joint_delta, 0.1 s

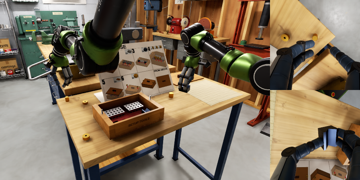R joints -25 27 81 -23 -94 -121, 585 0 100, -18 15 -97, -76 61 24, 24, tips 0 9 134, 12 50 147, -12 50 147. L joints 31 38 60 -22 -67 -142, 627 591 98, -2 -3 -100, 41 91 -4, 33, tips 0 41 145, 12 -9 146, -12 -9 146. Torso joints 705. Base. Camera -178 260 427, 91 -2 -41, -2 -100 0

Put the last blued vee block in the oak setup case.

R434506500520434604485t500516488i500480498m500480498 L500499501500499500499t500500500i500500500m500500499 B500500500
